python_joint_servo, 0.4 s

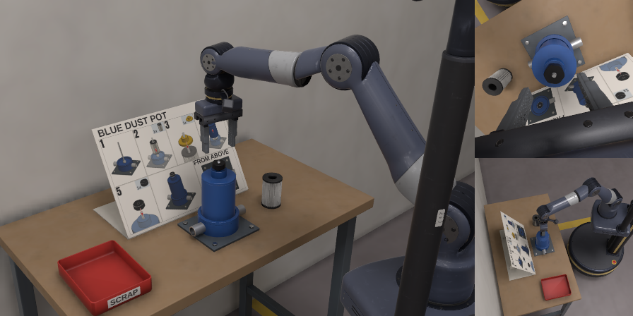R joints -36 48 46 0 86 21, 534 342 251, 0 0 -100, -25 97 0, 66. Torso joints 512. Camera -720 712 866, 85 -28 -45, -31 -95 2
arm.servo_j([-0.625, 0.843, 0.808, -0.001, 1.496, 0.367])
arm.gripper.move(0.066)
torso.move(0.512)

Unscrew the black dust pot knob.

arm.servo_j([-0.625, 0.877, 0.890, -0.002, 1.383, 0.235])
arm.gripper.move(0.056)
